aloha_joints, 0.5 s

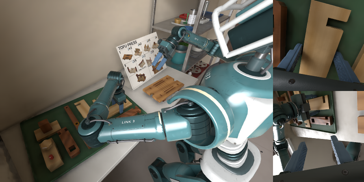R joints 81 33 -63 108 -75 71 -112, 408 20 1060, -6 71 -71, 6 -70 -71, 50. L joints 64 51 -70 102 -106 92 140, 459 247 836, 0 0 -100, 100 3 0, 66. Torso joints 349. Base. Camera -54 525 1448, 59 -48 -64, -61 -79 3
[1.115, 0.883, -1.224, 1.772, -1.852, 1.612, 2.438, 0.60, 1.410, 0.580, -1.104, 1.878, -1.302, 1.236, -1.948, 0.46, 0.349, 0.000, 0.000, 0.000]

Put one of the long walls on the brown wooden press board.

[1.123, 0.882, -1.219, 1.773, -1.845, 1.623, 2.439, 0.44, 1.411, 0.581, -1.104, 1.879, -1.302, 1.236, -1.949, 0.46, 0.349, 0.000, 0.000, 0.000]
